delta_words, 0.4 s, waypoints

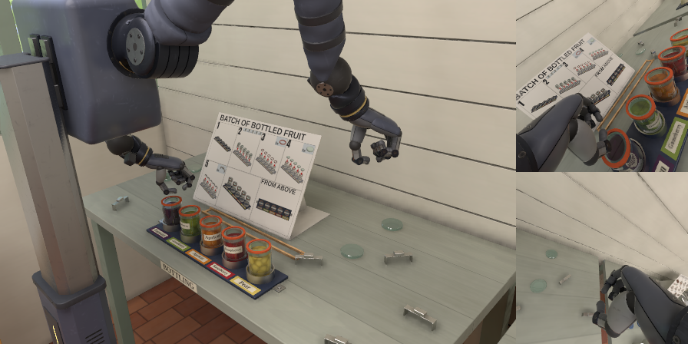R 211 380 882, 0 100 0, 95 0 33, 6, tips 18 32 106, 18 62 108, 6 43 74, -10 40 66, -21 39 59. L -258 588 1239, 22 98 0, -95 22 -24, 6, tips 17 -32 106, 18 -62 107, 7 -43 74, -9 -40 66, -21 -39 59. Base. Camera 700, -2 40 92, 100 6 0

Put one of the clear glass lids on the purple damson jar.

R right 0 open 1t500500500i500500500m500500500r500500499l499500500 L left 24 up 47 away 73 tipaway 0 open 1t500500500i500500500m500500500r500500500l500499501 B500500500
